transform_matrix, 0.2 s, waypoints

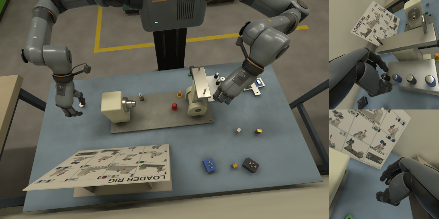R 444 -441 144, 0 0 -100, 94 -34 0, 29, tips 17 24 124, 26 69 125, 6 70 125, -13 40 66. L 491 143 197, 0 -2 -100, -58 81 -1, 16, tips 17 -24 123, 26 -69 125, 6 -44 75, -13 -40 66. Base. Camera 761 -76 752, -40 -1 -92, 10 99 -5
right matrix: 0.337 0.942 0.001 0.444 0.942 -0.337 0.002 -0.441 0.002 0.000 -1.000 0.144; gripper: 0.029; thumb: 0.017 0.024 0.124; index: 0.026 0.069 0.125; middle: 0.006 0.070 0.125; ring: -0.013 0.040 0.066
left matrix: -0.812 -0.584 0.000 0.491 -0.584 0.812 -0.016 0.143 0.009 -0.013 -1.000 0.197; gripper: 0.016; thumb: 0.017 -0.024 0.123; index: 0.026 -0.069 0.125; middle: 0.006 -0.044 0.075; ring: -0.013 -0.040 0.066
base: 0.000 0.000 0.000

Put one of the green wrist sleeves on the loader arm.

right matrix: 0.338 0.941 0.009 0.444 0.941 -0.338 0.011 -0.441 0.013 0.004 -1.000 0.144; ring: -0.013 0.041 0.066
left matrix: -0.812 -0.584 0.006 0.492 -0.584 0.811 -0.027 0.143 0.011 -0.025 -1.000 0.204; thumb: 0.017 -0.025 0.123
